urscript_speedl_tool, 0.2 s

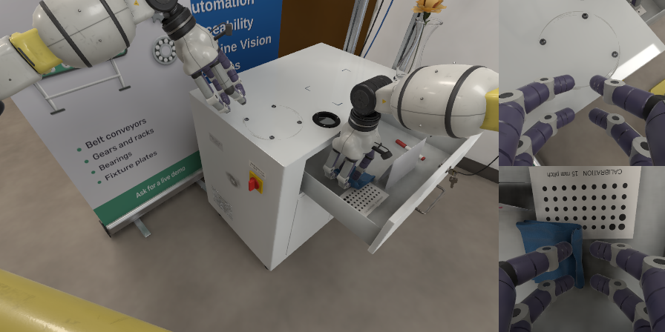R 350 705 650, 5 100 4, -78 6 -62, 25, tips 29 -26 233, 29 25 233, -29 26 233, -29 -25 233. L -54 447 746, 50 87 3, 7 0 -100, 22, tips 30 24 234, 29 -24 235, -29 -24 235, -29 24 235. Camera 1398, 0 71 70, 100 0 0

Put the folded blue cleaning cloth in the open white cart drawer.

speedl(in_tool([0.000, 0.005, 0.053, -0.05, -0.02, -0.01]), a=5) # right
rq_move(212) # right
set_thumb([0.000, -0.016, 0.008]) # right
set_index([0.000, 0.021, 0.008]) # right
set_middle([0.000, 0.021, 0.009]) # right
set_ring([0.000, -0.019, 0.007]) # right
speedl(in_tool([0.000, 0.000, 0.000, 0.00, 0.00, 0.00]), a=5) # left
rq_move(227) # left
set_thumb([0.000, 0.000, 0.000]) # left
set_index([0.000, 0.000, 0.000]) # left
set_middle([0.000, 0.000, 0.000]) # left
set_ring([0.000, 0.000, 0.000]) # left
